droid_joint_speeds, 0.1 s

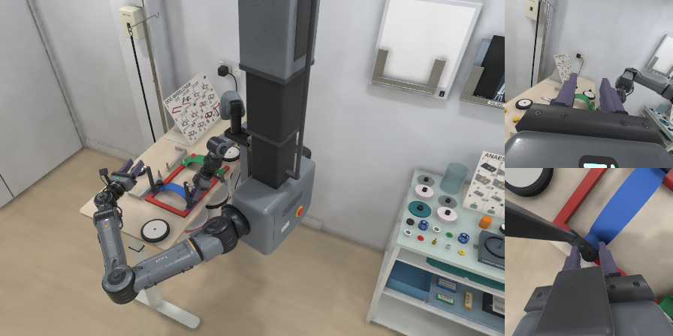R joints 89 37 -97 117 -56 -15 108, 465 -27 939, 27 42 -87, 84 -54 0, 37. L joints 73 71 -73 106 4 39 -81, 550 184 1241, 29 -95 13, -95 -27 16, 43. Torso joints 386. Base. Camera -538 811 2228, 46 -60 -66, -79 -61 -1

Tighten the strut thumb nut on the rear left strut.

[0.20, -0.03, -0.26, -0.44, 0.23, 1.07, -1.59, 0.61, -0.01, 0.00, 0.00, 0.00, 0.00, 0.00, -0.01, 0.54, 0.003, 0.000, 0.000, 0.00]
